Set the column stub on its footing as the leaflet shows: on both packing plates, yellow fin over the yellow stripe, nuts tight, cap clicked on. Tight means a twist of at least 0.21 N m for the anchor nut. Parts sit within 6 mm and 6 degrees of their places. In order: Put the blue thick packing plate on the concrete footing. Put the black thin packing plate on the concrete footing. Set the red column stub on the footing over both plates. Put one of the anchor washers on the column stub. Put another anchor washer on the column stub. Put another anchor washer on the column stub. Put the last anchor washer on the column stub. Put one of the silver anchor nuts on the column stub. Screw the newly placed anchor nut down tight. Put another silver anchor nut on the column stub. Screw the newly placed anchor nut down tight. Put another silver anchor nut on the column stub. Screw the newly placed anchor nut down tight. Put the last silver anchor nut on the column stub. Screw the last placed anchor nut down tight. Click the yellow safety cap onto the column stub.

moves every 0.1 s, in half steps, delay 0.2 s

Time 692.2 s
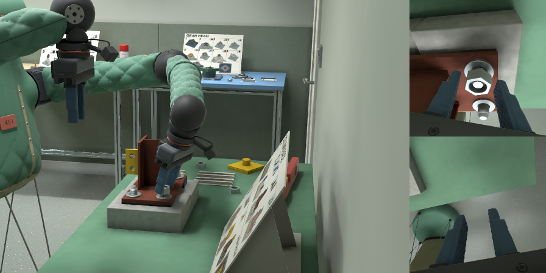C514 R434569555501600500486500401028e319560531 L476628615472595514456500410043e472563732

hold
L498496501
L498498501500500500496
hold
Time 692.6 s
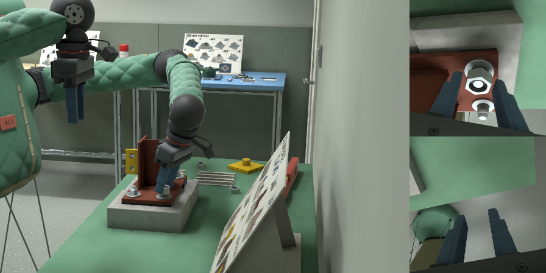C514 R434569555501600500486500401028e319561531 L476628615473595513456500410039e472563733

L499496503498500501496
hold
L499496503500500500496
hold
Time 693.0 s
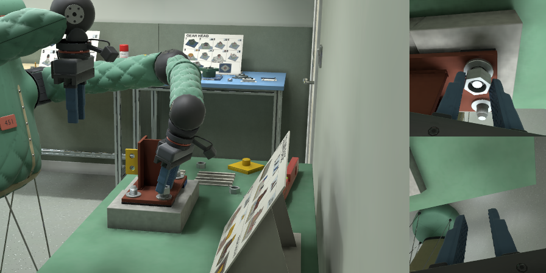C514 R434569555501600500486500401028e319561531 L476628614472595513456499410031e472563733

L497498504500500500496
hold
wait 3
L498498501500516500500
L498498501500532500500
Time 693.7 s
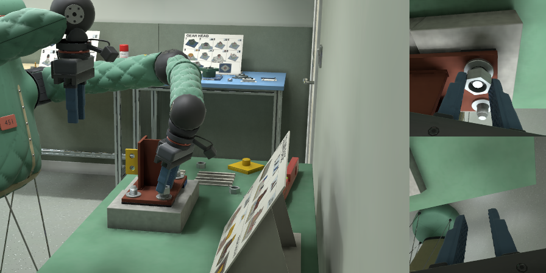C514 R434569555501600500486500401028e319561531 L476628614472595513456499410029e472563733

L498498501500540500500
L496498502500540500500
L496498502500540500500
L496498502500542500500
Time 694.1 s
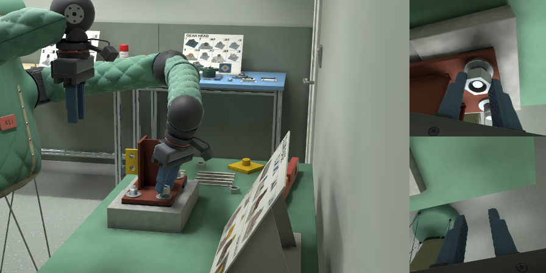C514 R434569555501600500486500401028e319561531 L476628614475595518440500420029e471564730

L498498501498540501500
L499500503498540501500
L497500504500540500500
L496500502500542500500
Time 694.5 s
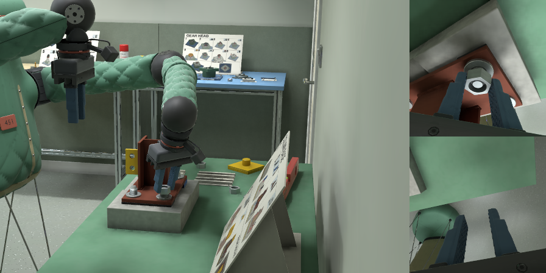C514 R434569555501600500486500401028e319560531 L476628614483595525417500444029e469564726

L496498502498542501500
L496498502498540501500
L497498504500540500500
L496498502500540500500
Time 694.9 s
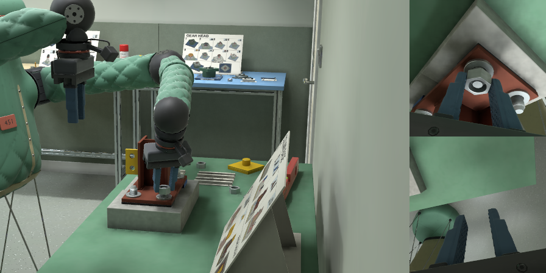C514 R434569555501600500486500401028e319560531 L476628614490595529405500469029e469563725

L496498502498540501500
L496498502498538501500
L497498504500540500500
L497498504500540500500
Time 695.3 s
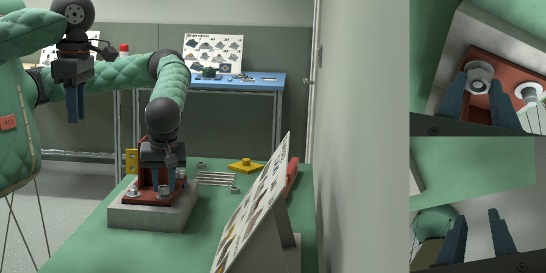C514 R434569555501600500486500401028e319560531 L476628614499595531400500498029e468562724

L497498504500540500500
L497498504500540500500
L497498504500540500500
L497498504500542500500
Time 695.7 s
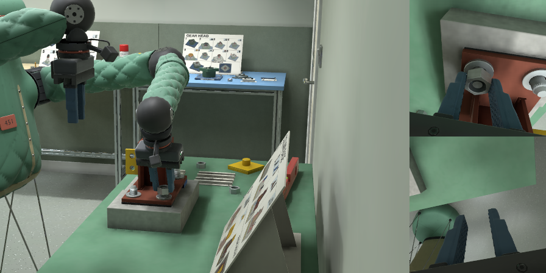C514 R434569555501600500486500401028e319560531 L476628614510595529405500531029e468560725

L497498504500540500500
L497498504500540500500
L497498504500540500500e499502498
L497498504500540500500
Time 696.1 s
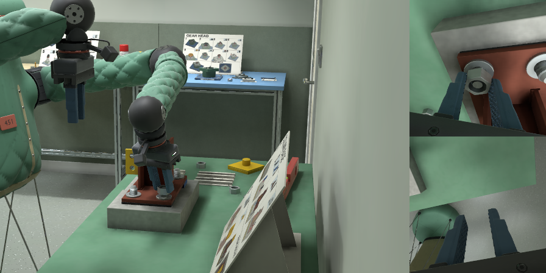C514 R434569555501600500486500401028e319560531 L476628614517595525416500555029e469559727

L497498504501540502500
L497498504501538502500
L497498504500522500500
hold
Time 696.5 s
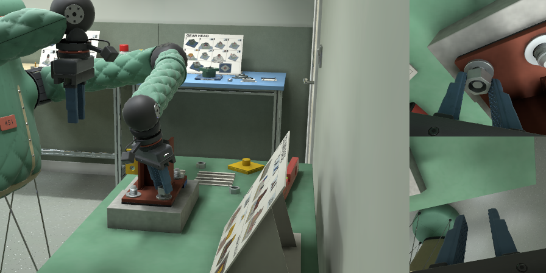C514 R434569555501600500486500401028e320561531 L476628614524595519436500577029e470558730

hold
L497498504500500500515
L497498504500500500513
hold
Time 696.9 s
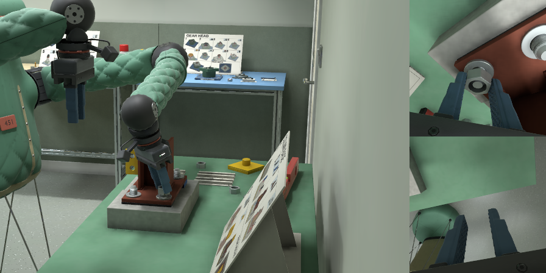C514 R434569555501600500486500401028e320561531 L476628614526595517444500583029e470558731

hold
L499498503500498500500
L499498503500484500500
L499496503500468500500
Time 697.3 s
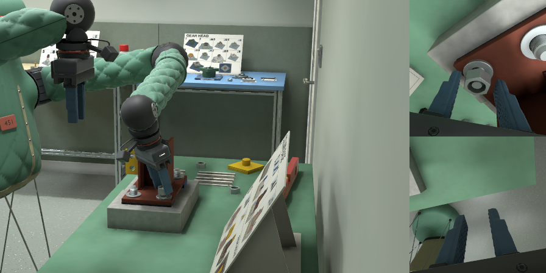C514 R434569555501600500486500401028e320561531 L476628614526595517444500583042e470558731

L496496502500462500500
L497496504500460500500
L497496504500460500500
L499496503498460501500
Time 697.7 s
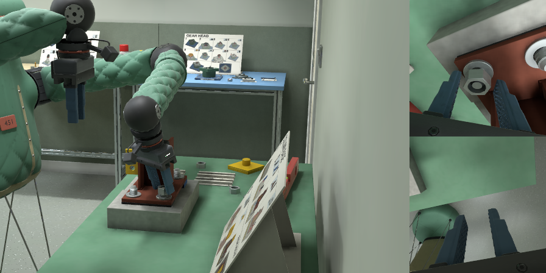C514 R434569555501600500486500401028e320561531 L476628614521595523427500568042e469558728

L499496503498460501500
L499496503500460500500
L499496503500460500500
L498498501500462500500
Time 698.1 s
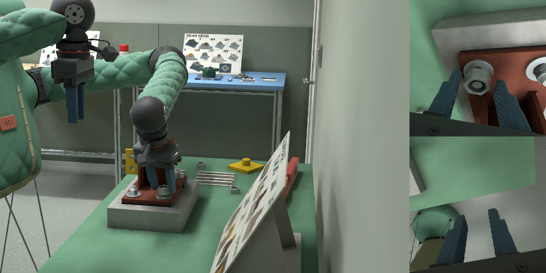C514 R434569555501600500486500401028e320561531 L476628614513595527410500543042e469560726

L498498501500460500500
L496496502500460500500
L497496504500462500500
L497498504500462500500
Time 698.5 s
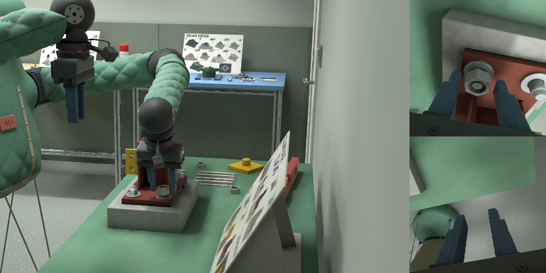C514 R434569555501600500486500401028e320561531 L476628614504595530401500514042e468561724

L497498504500460500500
L499496503500460500500e495512487
L499496503500462500500
L499496503500460500500
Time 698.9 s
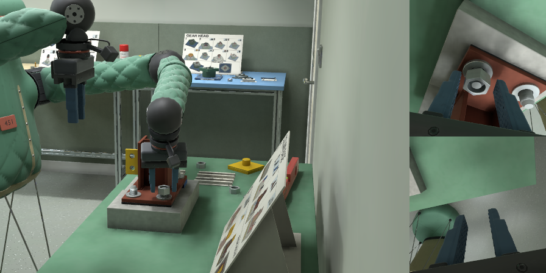C514 R434569555501600500486500401028e320561531 L476628614494595530402500481042e468563724

L497498504500460500500
L497496504500460500500
L497496504500462500500
L497498504500462500500
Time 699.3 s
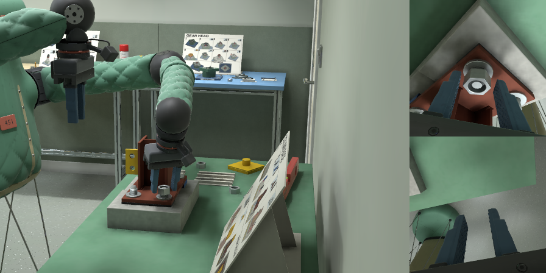C514 R434569555501600500486500401028e319560531 L476628614486595527410500456042e469563725

L498498501500460500500
L498496501498460501500
L499496503498460501500
L500498504500460500500
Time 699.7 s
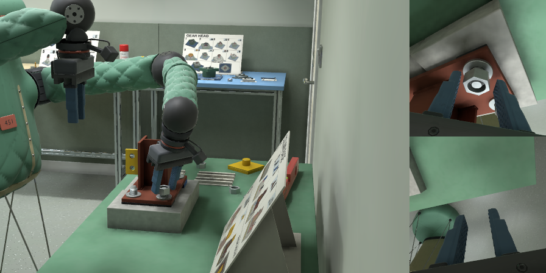C514 R434569555501600500486500401028e319560531 L476628614479595522427500432042e470564727

L499498503500460500500
L496496502500464500500
L497496504500476500500
hold
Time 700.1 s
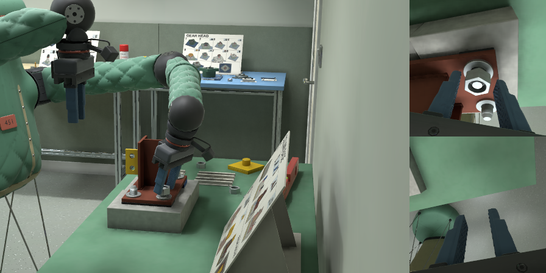C514 R434569555501600500486500401028e319561531 L476628614473595514453500412042e472565732

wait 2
L499496503500500500496
L501496502
hold
L499496503499500498496
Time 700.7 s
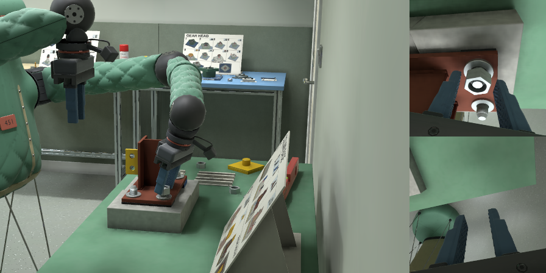C514 R434569555501600500486500401028e319561531 L476628614472595513456500410042e472565733

hold
L497496504500500500496
hold
L499498503500500500496
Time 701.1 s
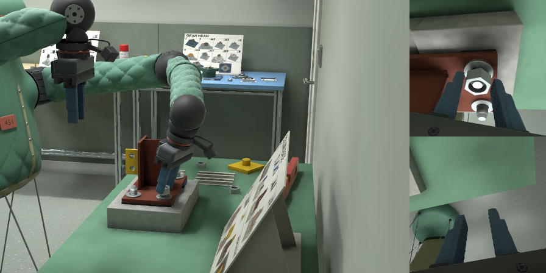C514 R434569555501600500486500401028e319561531 L476628614473595513456500410030e472564733

hold
L499498503500500500496
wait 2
L499498503500518500500
L499496503500534500500
L499496503500540500500
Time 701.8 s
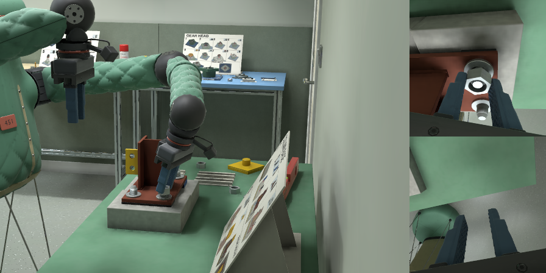C514 R434569555501600500486500401028e319561531 L476628614472595513456500410029e472565733

L499498503498540501500
L499498503498540501500
L499498503499540498500
L499498503499540498500
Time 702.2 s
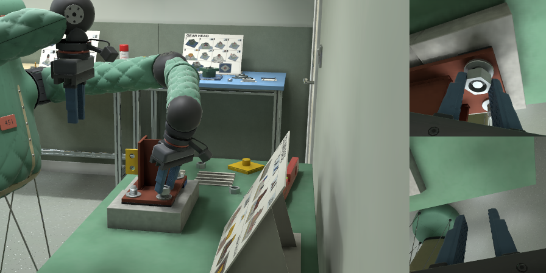C514 R434569555501600500486500401028e319561531 L476628614477595520434500425029e471565729

L499498503500540500500
L499498503500540500500e487504471
L499498503498540501500
L499498503500540500500
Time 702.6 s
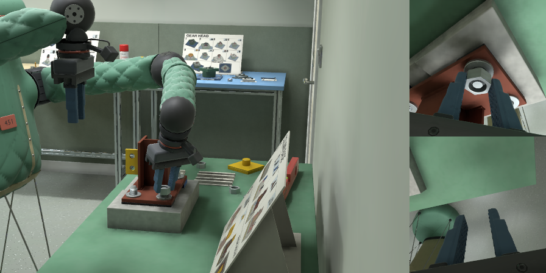C514 R434569555501600500486500401028e319560531 L476628614484595526415500448029e470564726

L499498503500540500500
L501498502498540501500
L501498502498540501500
L501498502500540500500
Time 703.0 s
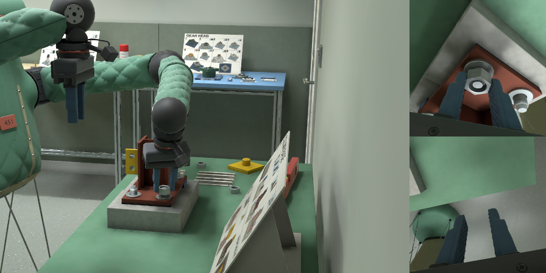C514 R434569555501600500486500401028e320560531 L476628614492595530403500475029e469563724

L501498502499540498500
L501498502497540499500
L499498503498540501500
L499498503500540500500
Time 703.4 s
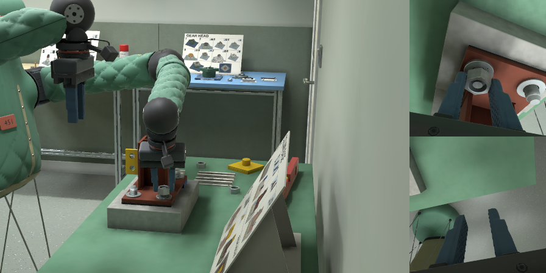C514 R434569555501600500486500401028e320560531 L476628614502595531400500505029e468562724

L499498503500538500500
L499498503498540501500
L499498503500540500500
L499498503500538500500
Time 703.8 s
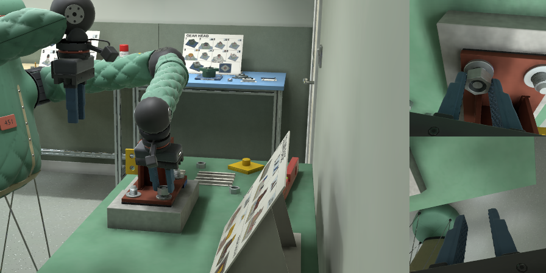C514 R434569555501600500486500401028e320560531 L476628614510595529406500534029e468561725

L499498503500540500500
L499498503500540500500
L499498503498540501500
L499498503500540500500
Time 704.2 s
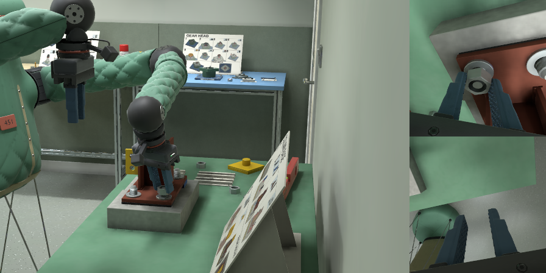C514 R434569555501600500486500401028e320560531 L476628614519595524423500564029e469559728

L499498503500536500500
L499498503500522500500
hold
hold
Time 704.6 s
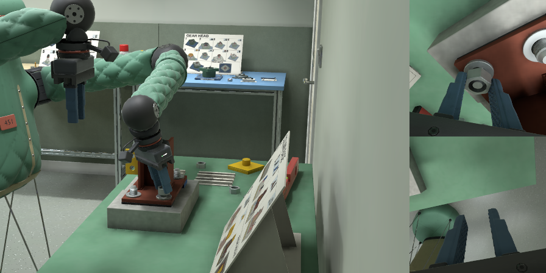C514 R434569555501600500486500401028e320560531 L476628614525595518441500581029e470559730

L499498503500500500515
L499498503500500500513
hold
hold
L498496501500498500500
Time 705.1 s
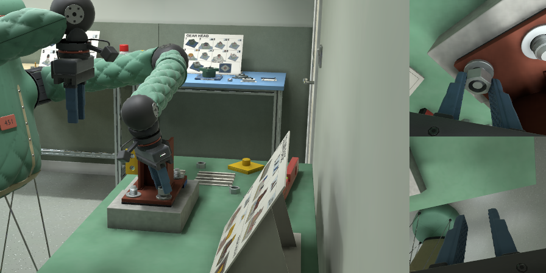C514 R434569555501600500486500401028e320560531 L476628614525595517444500583038e470559731

L496496502500484500500
L497496504500468500500
L499496503500462500500e489508470
L498498501500462500500
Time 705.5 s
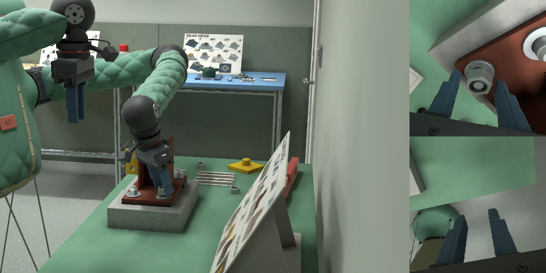C514 R434569555501600500486500401028e319560531 L476628613524595519437500578042e470559729

L496496502499460498500
L497496504499458498500
L499496503498460501500
L499496503498460501500
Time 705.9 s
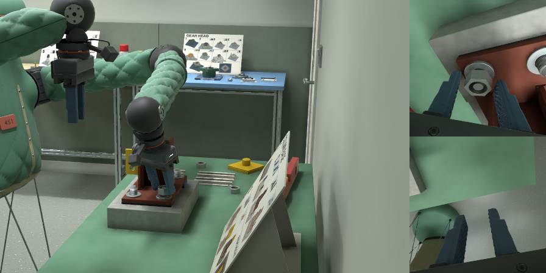C514 R434569555501600500486500401028e319560531 L476628613518595525420500559042e469559727

L499496503500460500500
L499496503500460500500
L497498504500460500500
L497498504500462500500
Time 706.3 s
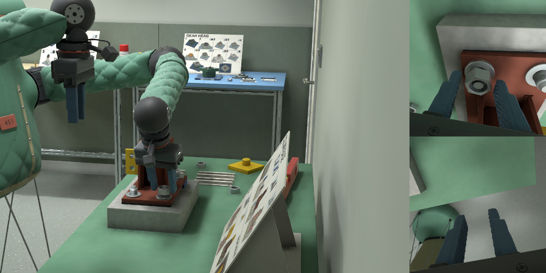C514 R434569555501600500486500401028e319560531 L476628614510595529405500533042e468560725

L497498504500462500500
L499496503500460500500
L499496503500460500500
L497496504500460500500
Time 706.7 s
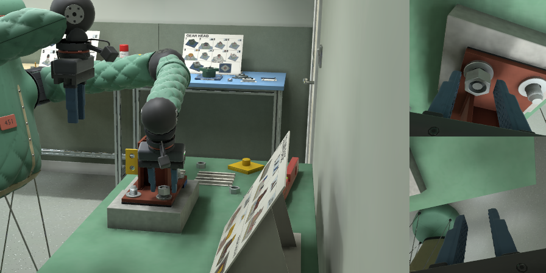C514 R434569555501600500486500401028e319560531 L476628614500595530400500499042e468563724

L497496504500460500500
L499498503500462500500
L499498503500462500500
L497498504500460500500
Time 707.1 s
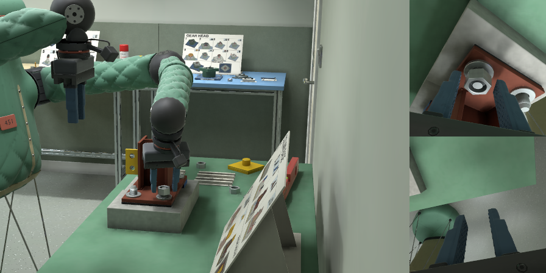C514 R434569555501600500486500401028e319560531 L476628614491595529405500470042e469564725

L496496502498460501500
L496496502498460501500
L499496503500462500500
L499496503500462500500
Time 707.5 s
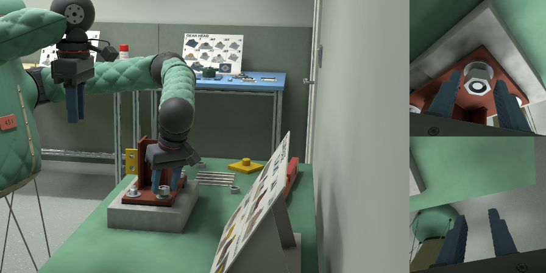C514 R434569555501600500486500401028e319560531 L476628614482595525418499443042e470565727

L499496503500460500500
L496496502500460500500e499504498
L496496502500460500500
L499496503500464500500
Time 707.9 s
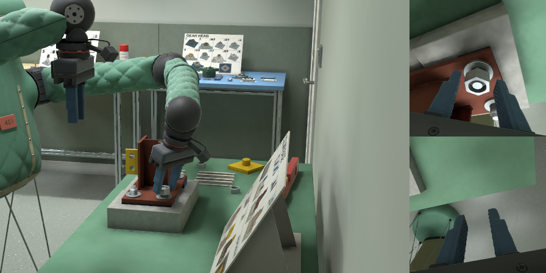C514 R434569555501600500486500401028e319560531 L476628614477595520435500424042e471565729

L500498504500478500500
hold
hold
L499496503498498501496
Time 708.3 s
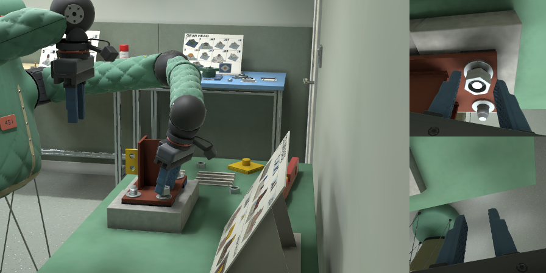C514 R434569555501600500486500401028e319561531 L476628614472595513456500410042e472564732

L497496504498496501500
L498498505500496500496
hold
L498496501499500498496
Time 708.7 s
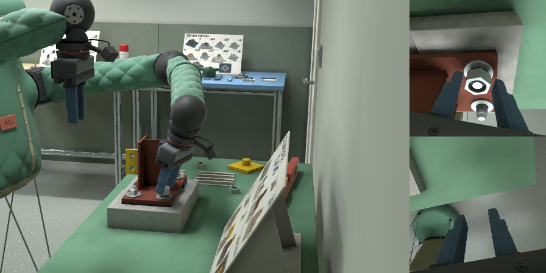C514 R434569555501600500486500401028e319561531 L476628614472595512457499410038e472564733

L498496501
L499496503500500500496
hold
L499496503500500500496
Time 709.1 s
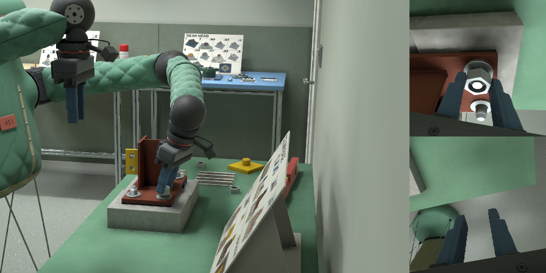C514 R434569555501600500486500401028e319561531 L476628614472595512458499409030e472564733

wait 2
L497496504500516500500
L497496504500534500500
L497496504500540500500
L498496505500540500500
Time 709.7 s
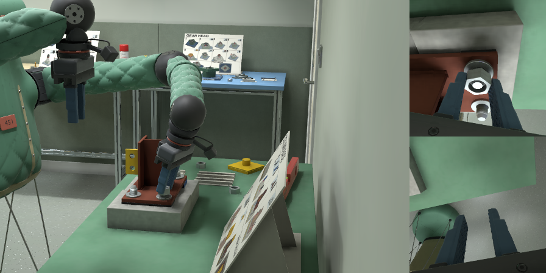C514 R434569555501600500486500401028e319561531 L476628614473595514454499411029e472564732

L498496505500540500500
L498496505500540500500
L500496504500540500500
L500498504500540500500
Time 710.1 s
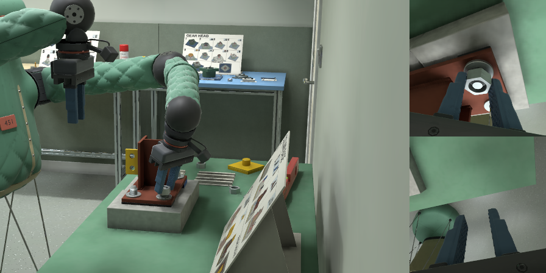C514 R434569555501600500486500401028e319561531 L476628614478595521430500428029e471564729

L500498504500540500500
L500498504500540500500
L500498504500540500500
L500498504500540500500
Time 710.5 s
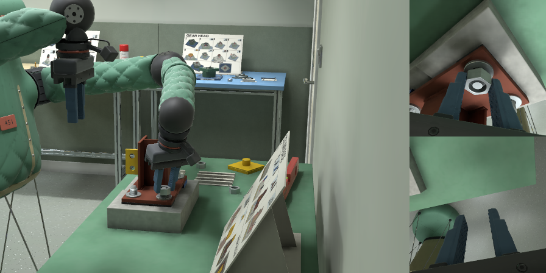C514 R434569555501600500486500401028e319560531 L476628614485595527412500452029e470564726

L500498504500540500500
L500498504500540500500
L500498504500540500500
L500498504500540500500
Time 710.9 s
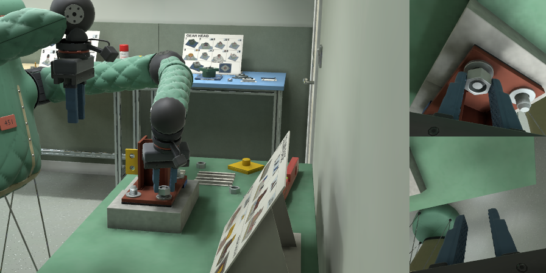C514 R434569555501600500486500401028e320560531 L476628614494595530402500481029e469563724

L500498504500540500500
L500498504500540500500
L499498503500540500500
L499500503500540500500
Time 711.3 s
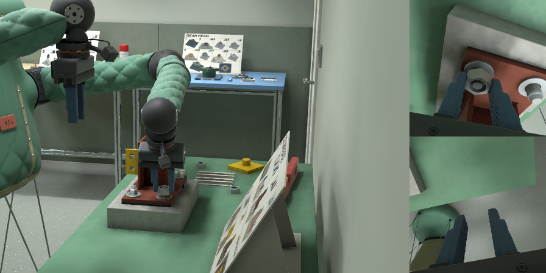C514 R434569555501600500486500401028e320560531 L476628614503595530401500510029e468562724

L499498503500540500500
L500498504500540500500
L500498504500540500500
L500500504500540500500
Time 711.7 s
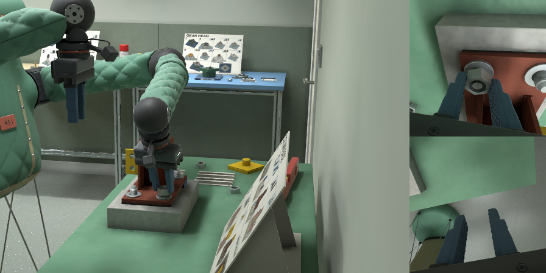C514 R434569555501600500486500401028e320560531 L476628614512595528408500539029e469561725

L500500504500540500500
L499500503500540500500
L499498503500540500500
L499498503500536500500
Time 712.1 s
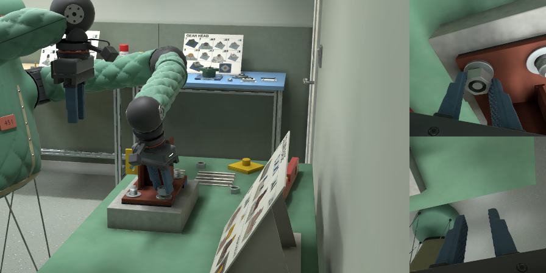C514 R434569555501600500486500401028e320560531 L476628614521595522426500568029e470560728

L499498503500524500500
hold
hold
L499498503500500500515
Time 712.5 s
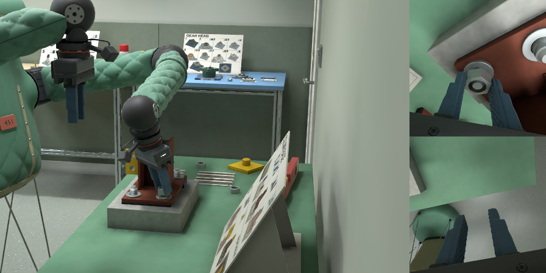C514 R434569555501600500486500401028e320561531 L476628613525595518442500582029e470559730

L499498503500500500513
hold
hold
L497498504500496500500
L497496504500482500500
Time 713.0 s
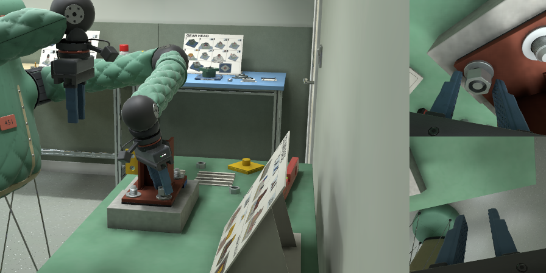C514 R434569555501600500486500401028e320561531 L476628613525595518442500582042e470559731

L499496503500468500500e490508471
L499496503500462500500
L497496504499460498500
L497496504499460498500
